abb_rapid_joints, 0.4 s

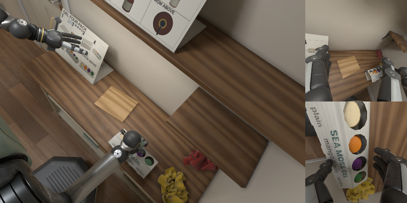R joints -4 1 2 111 -7 -96 4, 475 -249 93, 18 -4 -98, 98 4 18, 102, tips 0 -68 141, 23 52 147, 0 52 147, -23 52 147. L joints 82 91 -93 138 -19 -17 -152, 530 236 410, 75 -47 -46, -28 -86 43, 126, tips 0 76 145, 23 -74 147, 0 -74 147, -23 -74 147. Torso joints 881. Base. Camera 214 -388 1105, 46 24 -86, 69 -70 17
T_ROB_R: MoveAbsJ [-3.7,0.8,1.9,110.7,-7.5,-96.4,3.8], vmax, fine, tool0;
T_ROB_R: g_MoveTo 101.7;
T_ROB_R: Set_thumb [0.0,-67.8,141.3];
T_ROB_R: Set_index [23.0,52.0,147.0];
T_ROB_R: Set_middle [0.0,51.6,146.9];
T_ROB_R: Set_ring [-23.0,52.2,147.1];
T_ROB_L: MoveAbsJ [82.3,90.7,-93.1,137.8,-18.7,-16.5,-152.0], vmax, fine, tool0;
T_ROB_L: g_MoveTo 126.1;
T_ROB_L: Set_thumb [0.0,75.7,144.9];
T_ROB_L: Set_index [23.0,-74.1,146.5];
T_ROB_L: Set_middle [0.0,-74.1,146.5];
T_ROB_L: Set_ring [-23.0,-74.1,146.5];
Set_torso [881.4];
Set_base [0.0,0.0,0.0];

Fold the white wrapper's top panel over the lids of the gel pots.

T_ROB_R: MoveAbsJ [0.4,-0.2,2.8,105.9,-7.4,-101.4,2.5], vmax, fine, tool0;
T_ROB_R: g_MoveTo 92.5;
T_ROB_R: Set_thumb [0.0,-56.8,144.5];
T_ROB_R: Set_index [23.0,52.7,147.0];
T_ROB_R: Set_middle [0.0,52.0,146.8];
T_ROB_R: Set_ring [-23.0,52.9,147.0];
Set_base [-0.1,0.1,0.0];
